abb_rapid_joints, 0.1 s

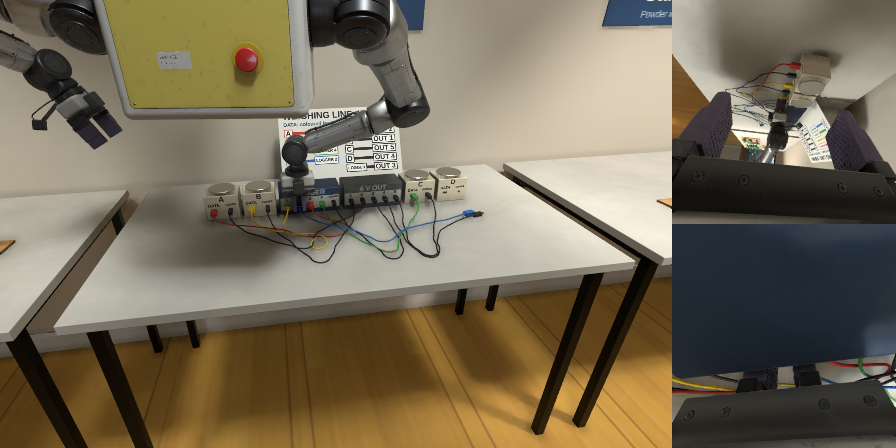R joints 55 26 -107 104 49 -70 81, 342 -69 780, 0 0 -100, 18 -98 0, 17. L joints 39 111 -76 140 105 -38 -66, 223 384 1030, 8 -46 -88, 99 17 0, 94. Torso joints 431. Base. Camera -706 -210 1270, 88 3 -47, 2 -100 -2
T_ROB_R: MoveAbsJ [55.1,25.7,-107.0,104.3,49.0,-70.4,80.6], vmax, fine, tool0;
T_ROB_R: g_MoveTo 16.7;
T_ROB_L: MoveAbsJ [38.8,110.9,-76.0,139.5,104.5,-38.4,-66.2], vmax, fine, tool0;
T_ROB_L: g_MoveTo 94.0;
Set_torso [430.8];
Set_base [0.0,0.0,0.0];

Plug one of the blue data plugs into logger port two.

T_ROB_R: MoveAbsJ [55.0,25.8,-106.9,104.4,49.3,-70.2,80.5], vmax, fine, tool0;
T_ROB_R: g_MoveTo 32.0;
